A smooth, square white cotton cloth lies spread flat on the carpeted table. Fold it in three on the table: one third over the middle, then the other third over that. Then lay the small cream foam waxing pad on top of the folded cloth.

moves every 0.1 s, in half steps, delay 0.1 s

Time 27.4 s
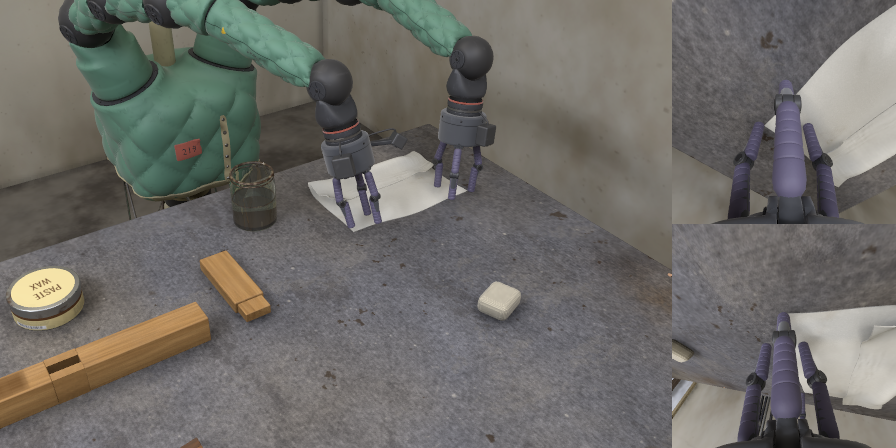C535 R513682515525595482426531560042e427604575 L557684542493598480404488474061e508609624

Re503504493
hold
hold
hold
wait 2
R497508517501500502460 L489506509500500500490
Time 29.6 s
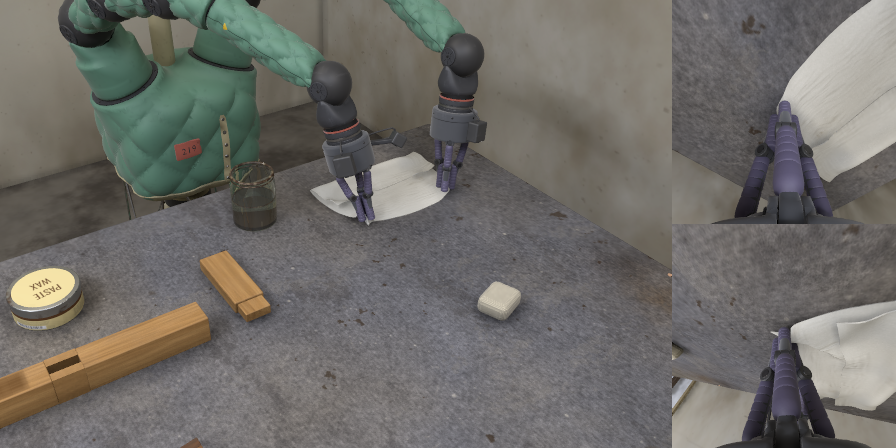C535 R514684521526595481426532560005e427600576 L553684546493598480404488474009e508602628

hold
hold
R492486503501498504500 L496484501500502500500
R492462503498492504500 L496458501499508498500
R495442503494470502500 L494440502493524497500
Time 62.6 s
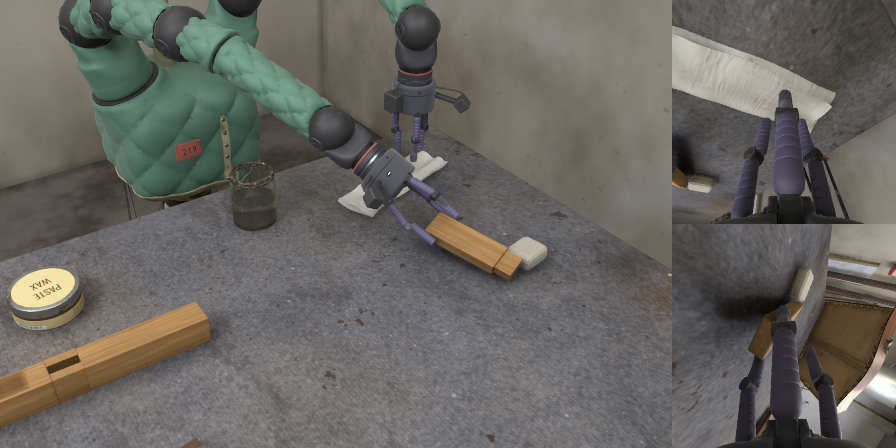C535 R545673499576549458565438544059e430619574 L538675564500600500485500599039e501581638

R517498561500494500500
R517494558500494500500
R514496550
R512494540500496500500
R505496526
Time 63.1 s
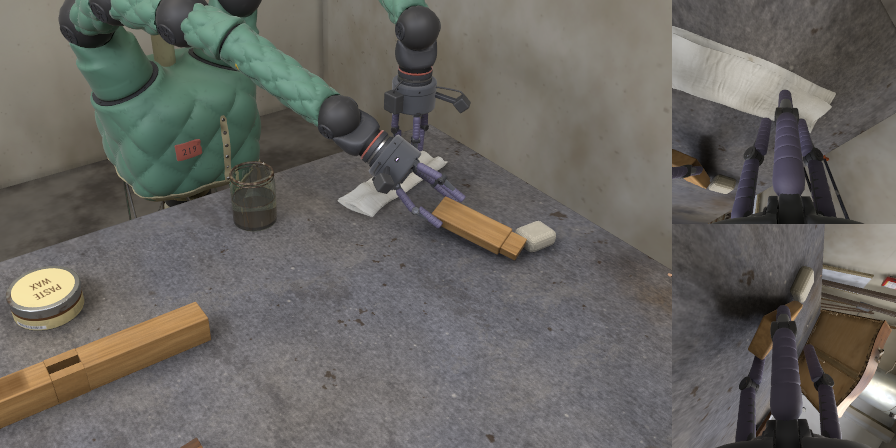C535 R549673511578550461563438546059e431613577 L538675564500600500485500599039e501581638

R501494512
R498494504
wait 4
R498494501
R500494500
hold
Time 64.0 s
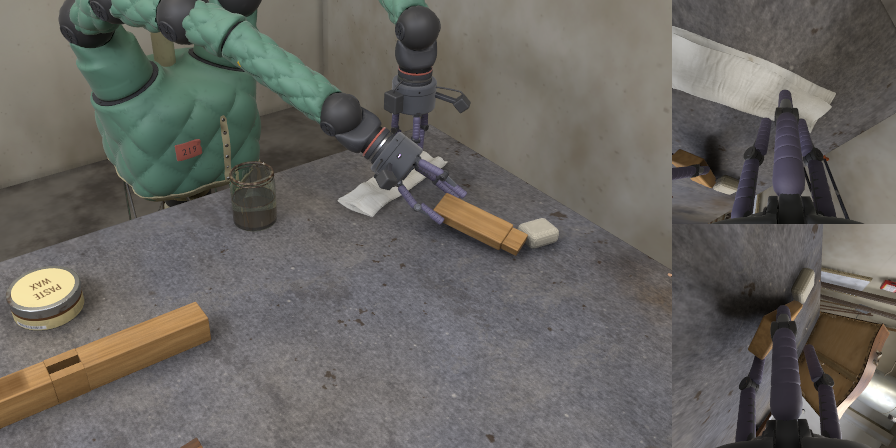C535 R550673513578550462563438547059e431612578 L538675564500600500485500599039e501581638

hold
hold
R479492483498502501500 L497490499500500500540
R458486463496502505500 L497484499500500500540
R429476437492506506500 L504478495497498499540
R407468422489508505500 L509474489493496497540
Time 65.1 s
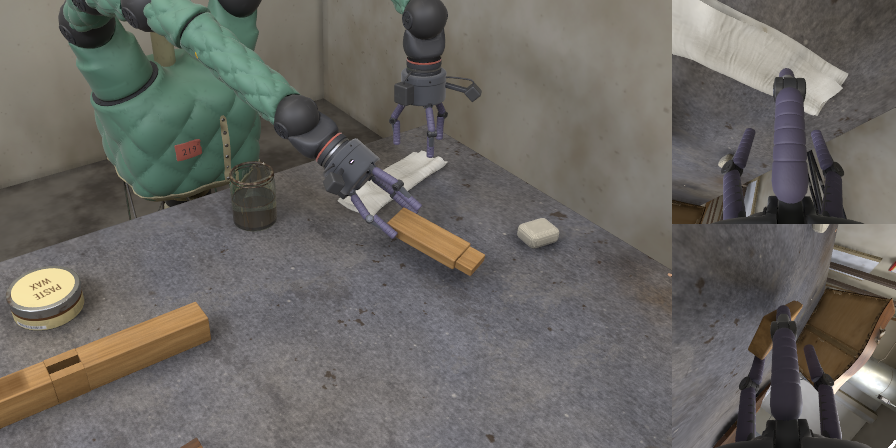C535 R526666491572548451569445548059e417603571 L544670559504599489480511597094e501580639

R364482429492520498500e429524509 L570490432460482483500
R359488443493518500500e428522519 L573494425457480483500
R352494452494518502500e425516521 L574496420456478481500
R349498468495516503500e426506525 L573498418456478481500
R349502485496514505500e422498535 L568500419456478481500
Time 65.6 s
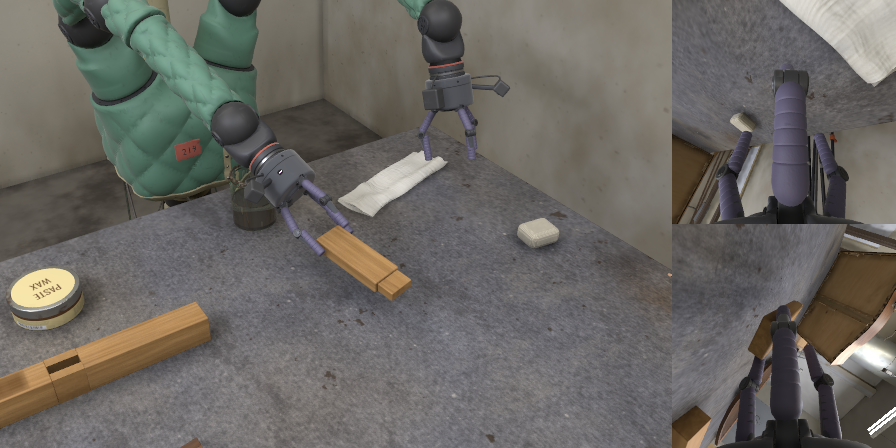C535 R497664476565545439575448541059e400604573 L559668543519591464470540586096e504585637

R351506508495514503500e421502548 L564502419456480481500e514550467
R356514526494514502500e423506561 L559504420457480483500
R368526540491512501500e430506561 L551506425461482485500
R382540547490510499500e437496547 L546508431464484486500
R406556550488508501500e453490524 L538508441470486487500
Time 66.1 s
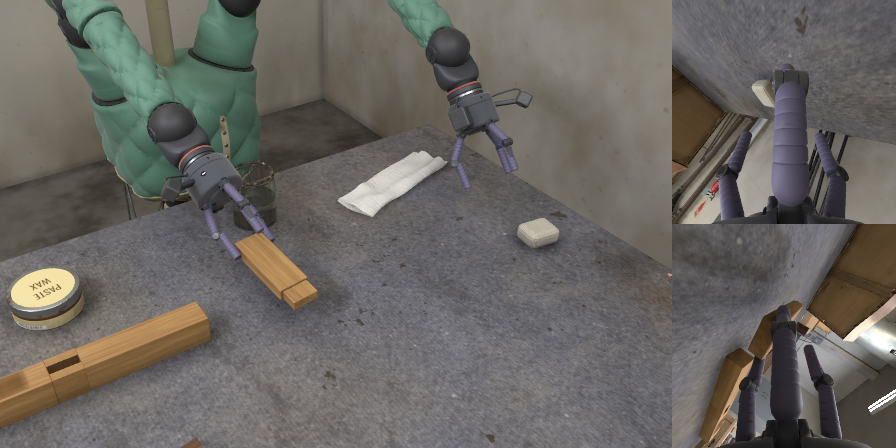C535 R465666477557543430580451535059e382604584 L573669526536574443465568565096e507595631

R430562547487506499500e469492501 L532510450475488488500
R459558532490504499500e487498484 L526510459479490490500
R481548518e499504474 L519510468483492492500
R494528506e506506477 L511506481
Re506506487
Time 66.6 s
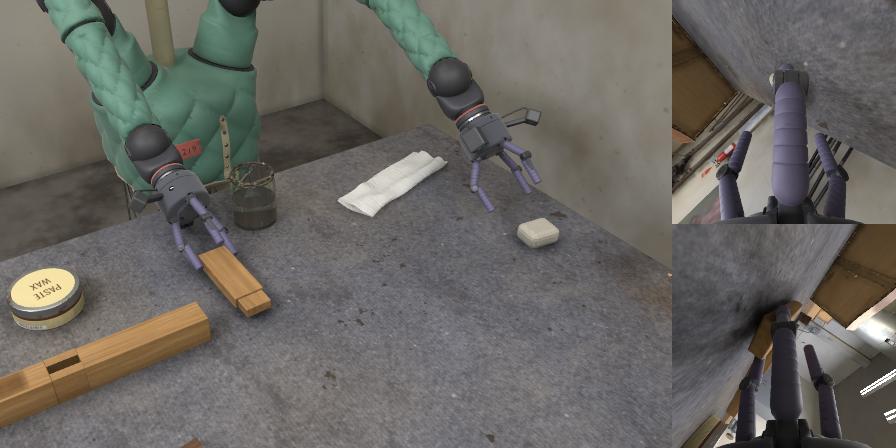C535 R451679485554538425581454535059e375602585 L581672514547559434466581548096e507608624

hold
R501498504500500500500
hold
hold
R499498503
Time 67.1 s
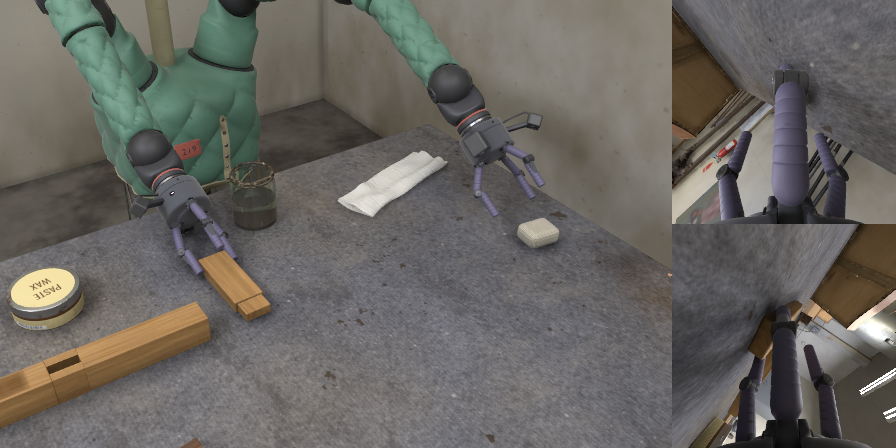C535 R451680485553537424582454535058e375602585 L582673513548558434466582546096e507609624

hold
hold
L496498505
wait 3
R499498503500500500523 L505508489495500496500
L515518476490500492500
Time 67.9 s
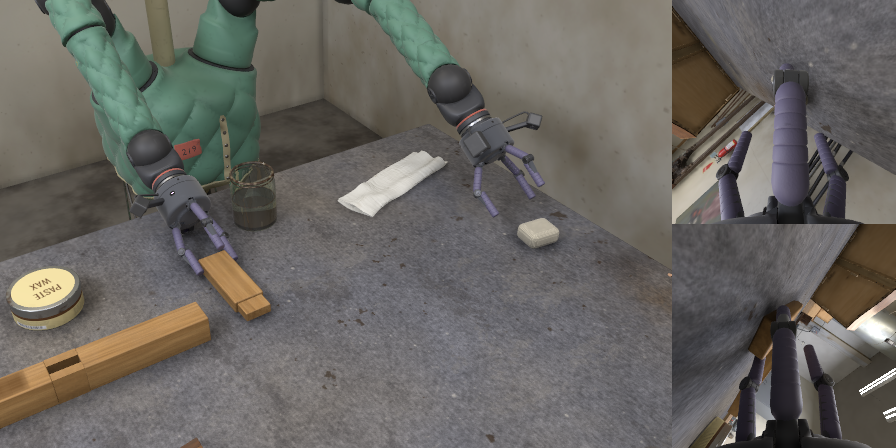C535 R451680485553537424582454535058e375602585 L582673514548557434466582546096e507610624

L522528464486500490500
R499494503 L525526462482498488500
R498482501 L524518467482498488500
R498470504 L518514473482500488500
R495450503 L514504481486500490500
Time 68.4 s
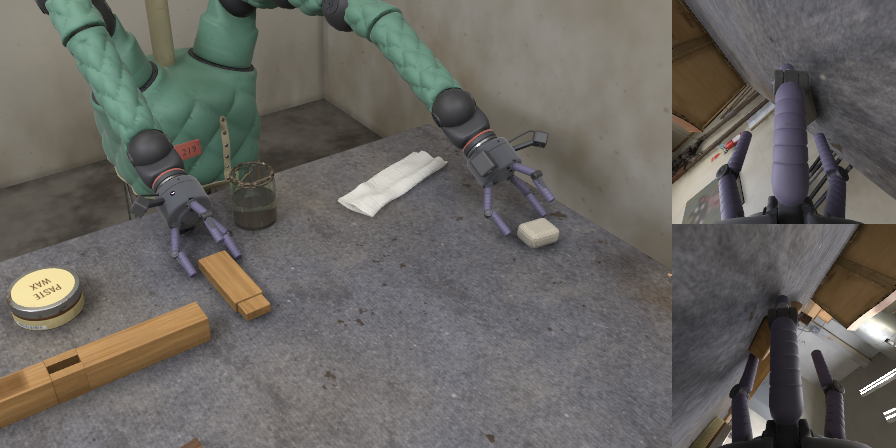C535 R451680486553538424582454535082e375602586 L586678507552548429471588538096e506624619

R493438504 L508500487
R493450504 L504498495495500496500
L500496500
hold
R498496501
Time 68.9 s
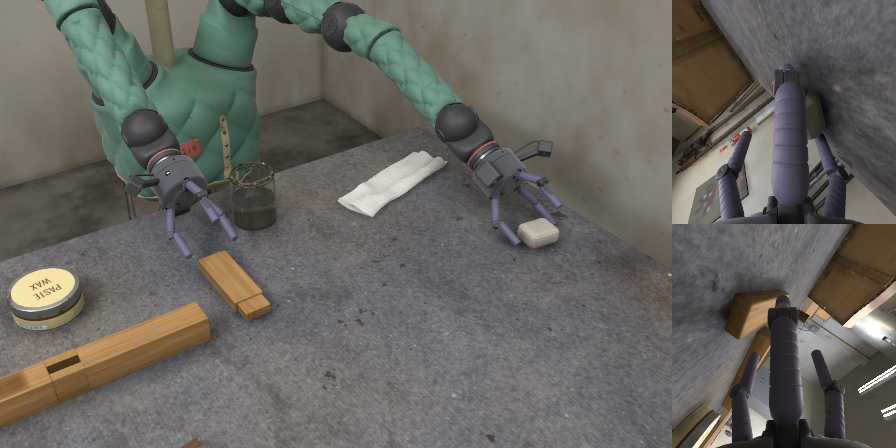C535 R450671486553538424582454535082e373597589 L589679503554541426476591533096e506632617

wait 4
R499498503
hold
hold
R488464503 L496496505500500500460
R473432506 L496496505500500500460
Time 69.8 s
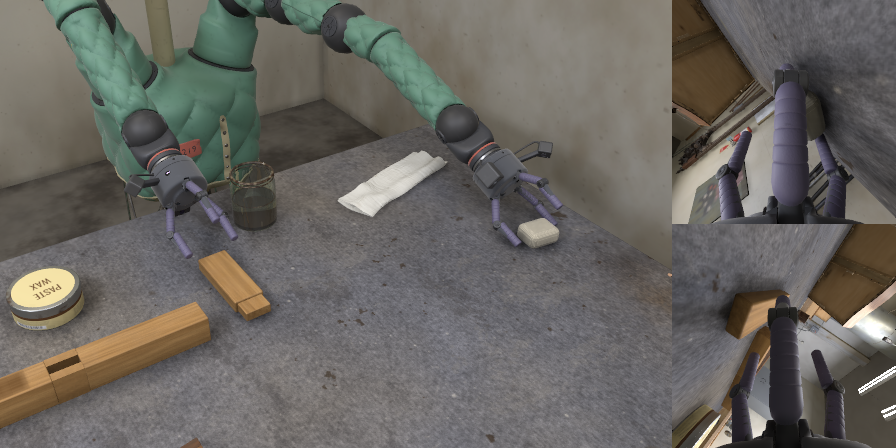C535 R450671486553538424582454535082e373597589 L589679503554541426476591533096e506632617

R456406510 L494500506500500500460
R446408519 L494502506500500500460
R440418525 L494506506500500500463
R440432528 L496508505
R449448524
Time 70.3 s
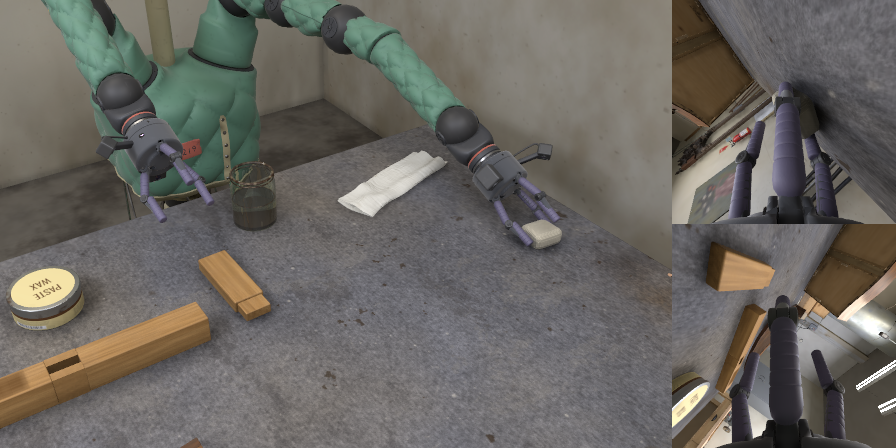C535 R440654489553537424582454535082e365587596 L589681503554541426476591533056e506633617

R461464521 L494498506
R477480513 L491484508504500502500
L488468515508500504500
L478446529513500508500
L470436542515500512500
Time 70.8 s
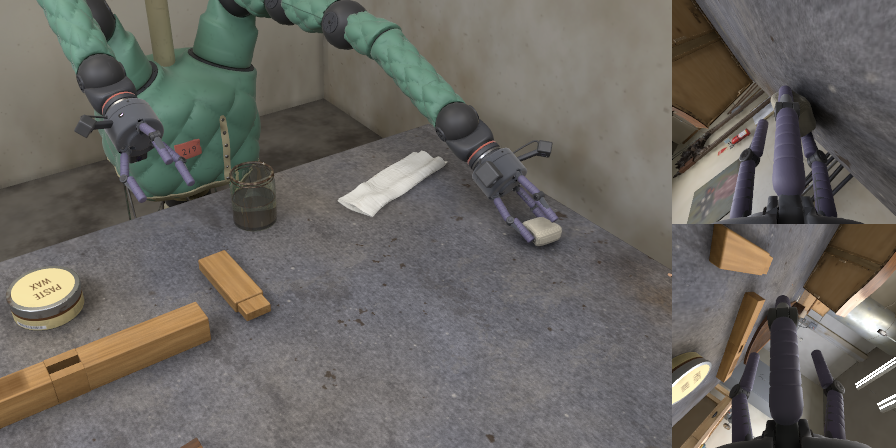C535 R434648492553537424582454535082e360581602 L588679504553544427474590535048e506630617

L472448538514500510500
hold
hold
hold
R499496503 L495496503
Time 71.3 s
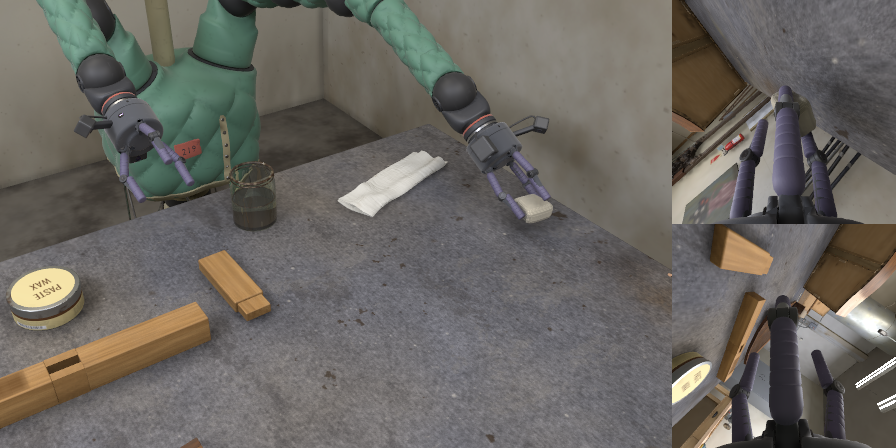C535 R434648492553538424582454535082e360581602 L585671509550551431470586541048e507615621

hold
hold
hold
L484492516500498500500
L468486528500496500500
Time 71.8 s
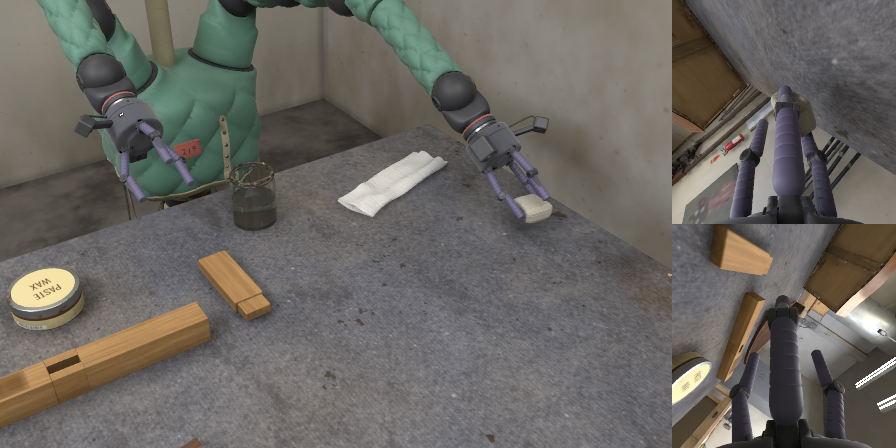C535 R434648492553538424582454535082e360581602 L585671509550551431470586542048e507614621

L456478539500494500500
L451478542
L448482544500494500500e465472538
L437488549500494500500e457476543
L427488556500492500500e450474548
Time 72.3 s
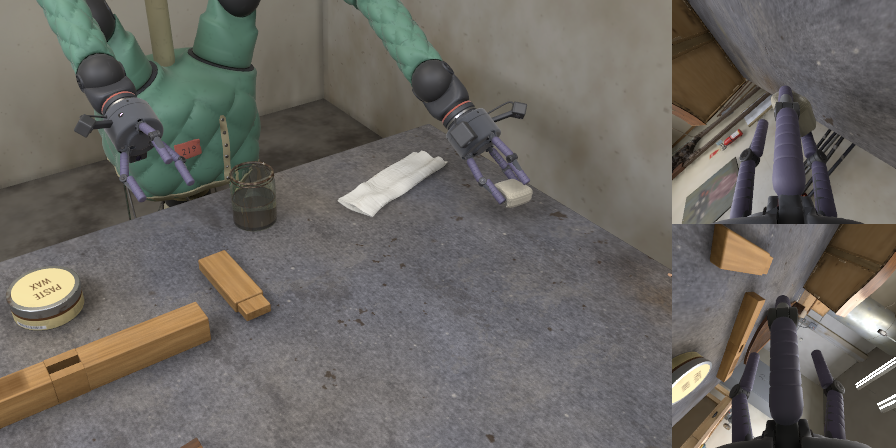C535 R434648492553538424582454535082e360581602 L576667517553551433468586540048e502607628

L416488565500492500500e445468558
L409490573500490500500e438472563
L397496580500490500500e431474573
L388506584500490500500e426482576
L382514586500490500500e429482574
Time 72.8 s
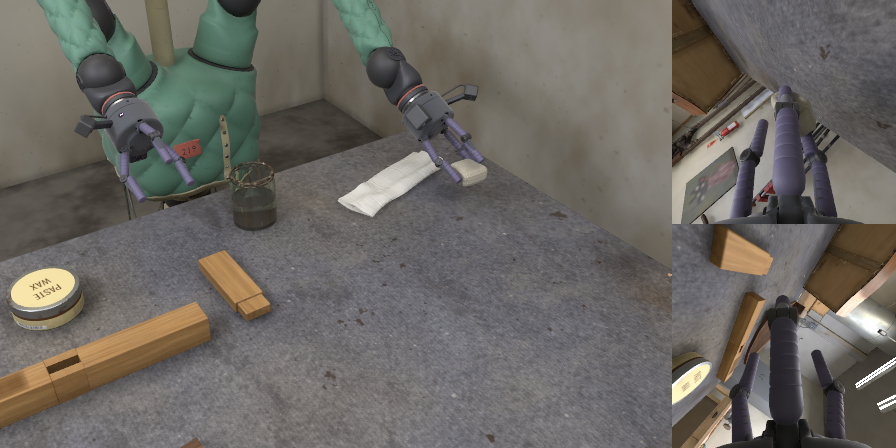C535 R434648492554538424582454535082e360581602 L555665533559550436466587537048e486600645

L382524586500490500500e439476567
L393530578500490500500e455472552
L413534568e472472538
L436540555501496502500e487482521
L457542540e499490506
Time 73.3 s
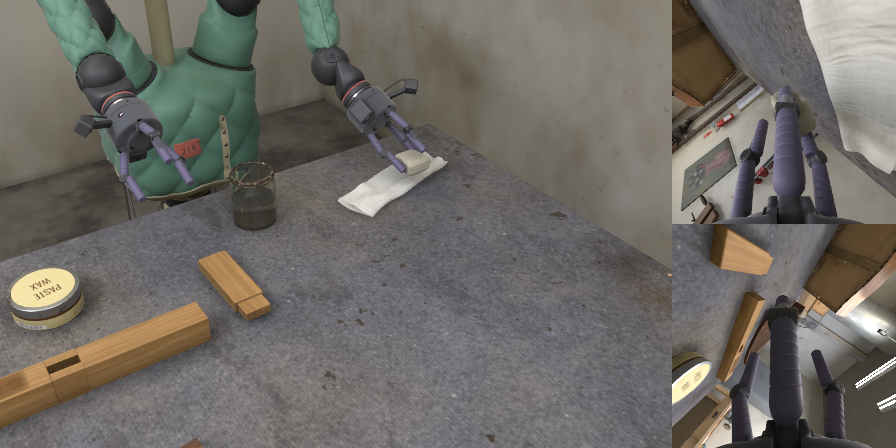C535 R434648492554537424582454535082e360581602 L535670547562549439465587534048e476596656

L473542528e506498494
L486536514e508504487
L494526506e507510486
L498514504e507506488
L499504503e504504492
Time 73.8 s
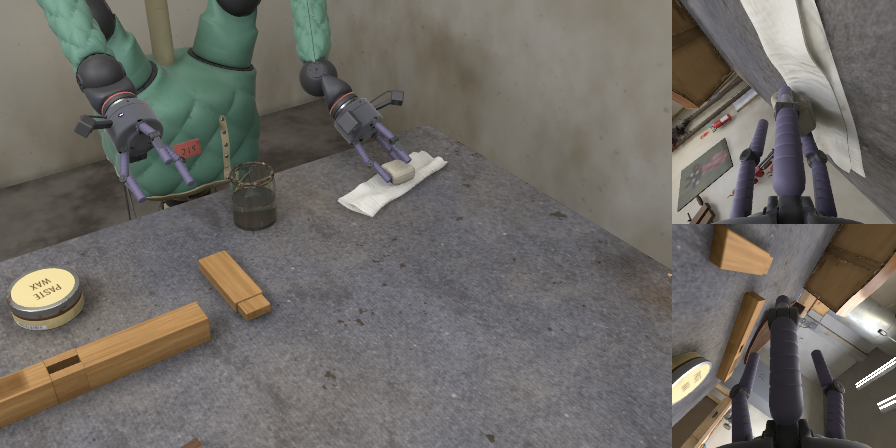C535 R434648492553537424582454535082e360581602 L531678551562550440464587534048e476595656

hold
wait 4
L500496500
hold
hold
hold
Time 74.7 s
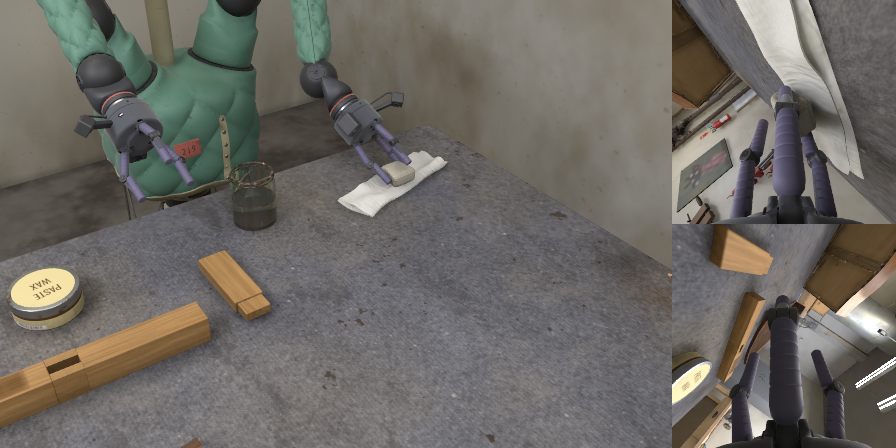C535 R434648492553537424582454535082e360581602 L531679551562550440464587534048e477595656

L501496502500500500532
hold
hold
L499498503
hold
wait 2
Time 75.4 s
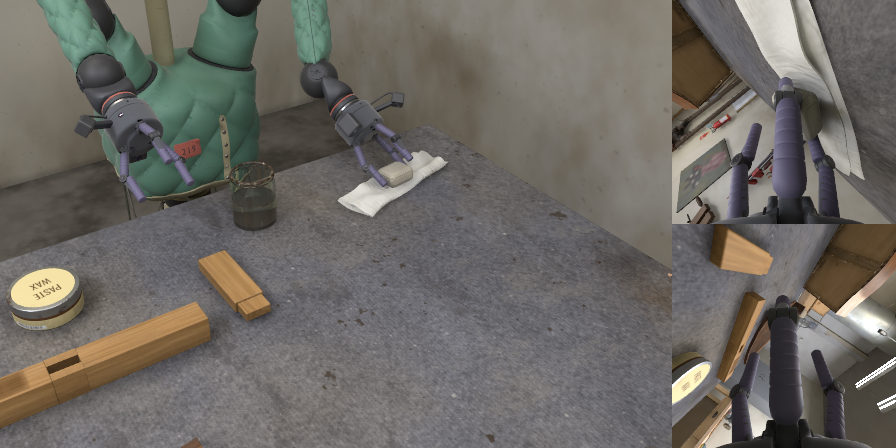C535 R434648492553537424582454535082e360581602 L531679551562550440464586535076e477595656

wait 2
L499494503
L499492503
L499488503e507488496
L498484501e508482494
L496474505
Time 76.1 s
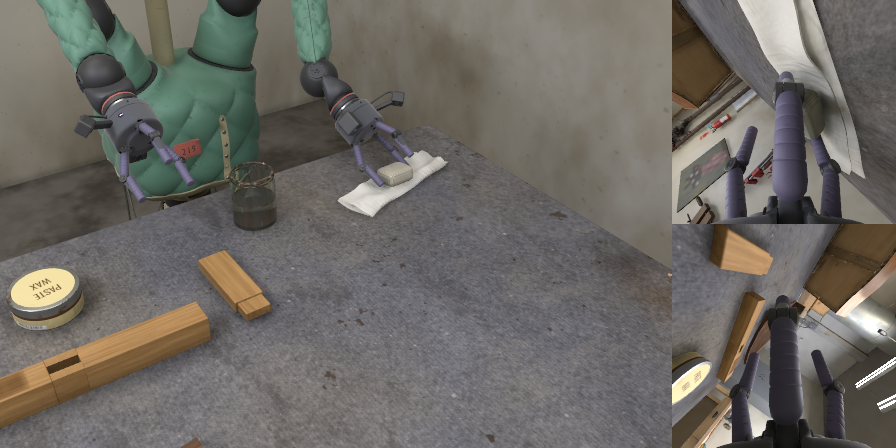C535 R434648492553537424582454535082e360581602 L531678551562550440464587535080e477593656

L495462511
L494438523
L497416531
L498400537
L499396539
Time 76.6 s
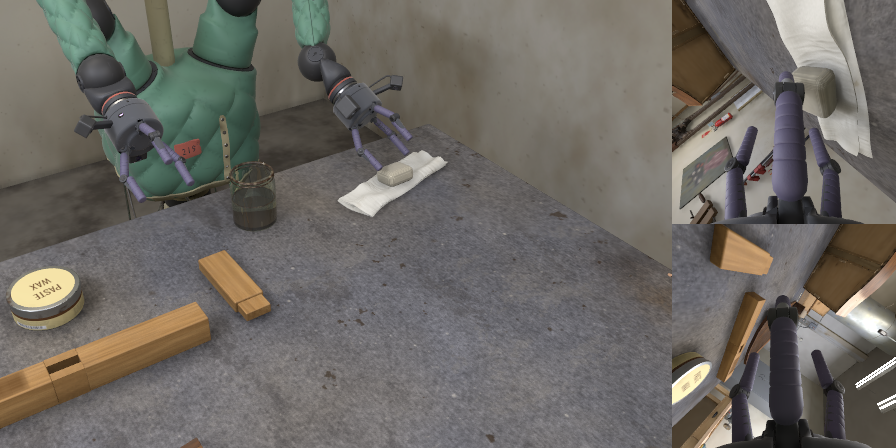C535 R434648492553537424582454535082e360581602 L530669554562550440464587534080e476587660

L499394539
L499398539
L500424529
L499458517
hold
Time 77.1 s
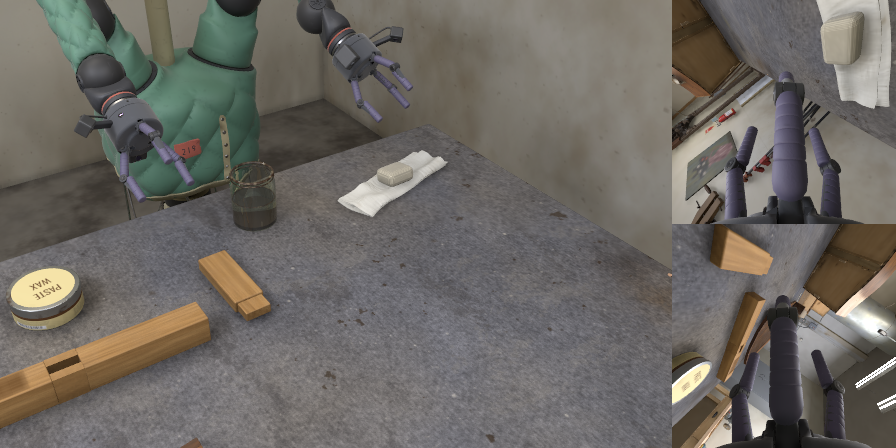C535 R434648492553537424582454535082e360581602 L530648562562550440464587534080e474574673

hold
hold
hold
hold
hold
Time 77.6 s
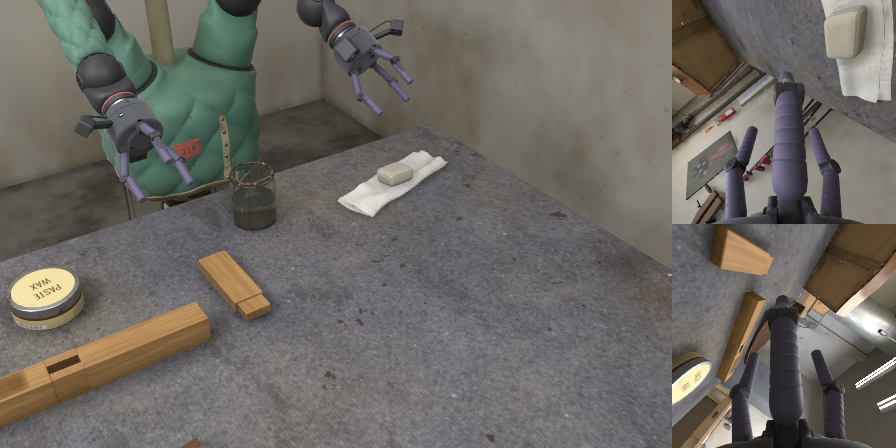C535 R434648492553537424582454535082e360581602 L530646562562550440464587535080e474573673

hold
hold
hold
hold
hold
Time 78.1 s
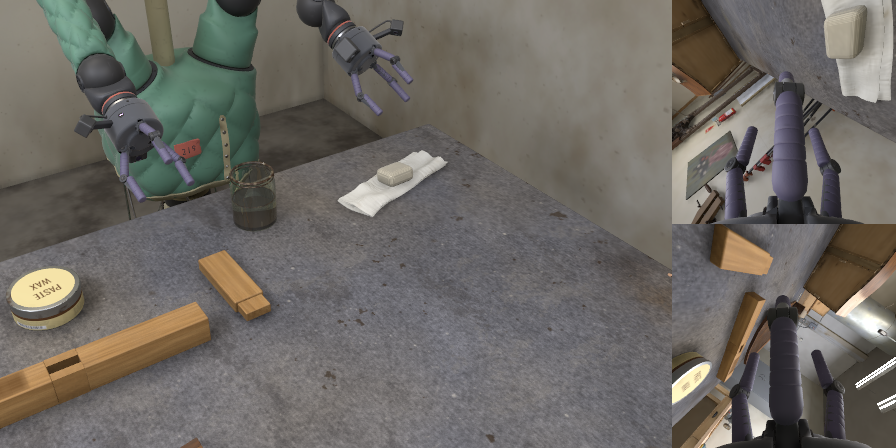C535 R434648492553537424582454535082e360581602 L530646562562550440464587535080e474573673

done
